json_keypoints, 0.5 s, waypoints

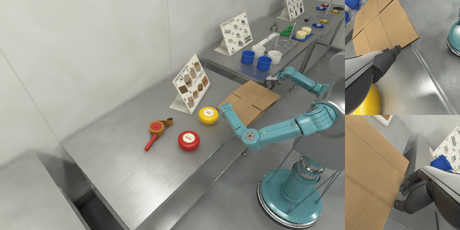R 554 -244 855, 0 -5 -100, 100 -7 0, 24, tips 14 29 124, 19 69 125, 4 67 125. L 507 274 798, -7 23 -97, -29 93 24, 27, tips 55 -104 74, 27 -143 97, 3 -149 107. Base. Camera -97 1179 1946, 58 -42 -70, -62 -79 -4
{"right": {"points": [554.0, -238.9, 974.9, 532.4, -243.0, 854.9, 575.9, -245.9, 855.1], "thumb": [13.7, 29.4, 123.7], "index": [19.2, 68.5, 125.1], "middle": [4.4, 67.3, 124.9]}, "left": {"points": [514.7, 246.0, 914.6, 499.9, 295.6, 803.8, 513.5, 251.7, 792.4], "thumb": [55.3, -103.6, 74.1], "index": [27.0, -143.1, 96.5], "middle": [2.7, -148.9, 107.1]}, "base": [0.0, 0.0, 0.000]}

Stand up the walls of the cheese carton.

{"right": {"points": [553.4, -170.6, 1051.3, 529.5, -170.1, 931.4, 576.6, -172.5, 931.3], "thumb": [15.3, 26.5, 124.4], "index": [21.5, 67.2, 124.7], "middle": [4.4, 68.4, 124.9]}, "left": {"points": [514.7, 244.9, 913.1, 499.5, 297.8, 803.4, 513.9, 249.8, 790.5], "thumb": [55.3, -103.6, 74.2], "index": [27.0, -143.6, 96.5], "middle": [6.6, -160.0, 93.0]}, "base": [0.3, 0.0, 0.000]}
